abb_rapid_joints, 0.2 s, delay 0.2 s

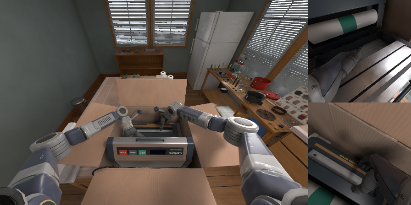R joints 21 71 -97 60 75 -52 45, 580 -45 1031, -33 25 -91, 94 8 -32, 70, tips 15 4 124, 21 89 125, 4 89 125, -12 90 121, -28 92 108. L joints 35 64 -93 67 122 -99 56, 346 61 1147, -88 -46 10, 0 22 97, 0, tips 64 -96 79, 23 -80 105, 5 -84 111, -14 -78 106, -31 -69 91. Torso joints 805. Base. Head 0 41. Camera 115 0 1674, 75 0 -66, 0 -100 0
T_ROB_R: MoveAbsJ [20.7,70.6,-96.9,59.7,74.7,-51.7,45.4], vmax, fine, tool0;
T_ROB_R: g_MoveTo 69.5;
T_ROB_R: Set_thumb [15.4,4.5,124.3];
T_ROB_R: Set_index [20.8,89.4,125.3];
T_ROB_R: Set_middle [4.0,88.6,125.4];
T_ROB_R: Set_ring [-12.4,90.2,121.5];
T_ROB_R: Set_little [-27.7,91.6,108.2];
T_ROB_L: MoveAbsJ [34.6,63.6,-93.1,66.6,122.3,-99.4,55.8], vmax, fine, tool0;
T_ROB_L: g_MoveTo 0.0;
T_ROB_L: Set_thumb [64.5,-95.6,79.2];
T_ROB_L: Set_index [23.1,-80.2,104.7];
T_ROB_L: Set_middle [4.8,-84.2,111.1];
T_ROB_L: Set_ring [-13.5,-78.1,105.7];
T_ROB_L: Set_little [-31.5,-68.6,91.1];
Set_torso [804.9];
Set_base [0.0,0.0,0.0];
Set_head [0.1,41.3];

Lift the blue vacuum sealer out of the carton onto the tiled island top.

T_ROB_R: MoveAbsJ [19.7,70.6,-95.9,57.1,76.4,-52.3,42.8], vmax, fine, tool0;
T_ROB_R: g_MoveTo 73.7;
T_ROB_R: Set_thumb [15.3,4.9,124.2];
T_ROB_R: Set_index [20.9,89.3,125.3];
T_ROB_R: Set_middle [3.7,96.7,123.4];
T_ROB_R: Set_ring [-12.4,90.0,121.5];
T_ROB_R: Set_little [-28.0,91.7,108.8];
T_ROB_L: MoveAbsJ [35.4,64.7,-92.0,68.8,123.1,-100.1,58.2], vmax, fine, tool0;
T_ROB_L: Set_thumb [64.6,-95.5,79.3];
T_ROB_L: Set_index [23.3,-80.9,104.6];
T_ROB_L: Set_middle [4.7,-84.2,111.5];
T_ROB_L: Set_ring [-13.6,-77.9,105.6];
T_ROB_L: Set_little [-31.5,-68.6,91.0];
Set_base [-0.1,0.1,0.0];
Set_head [0.0,41.3];
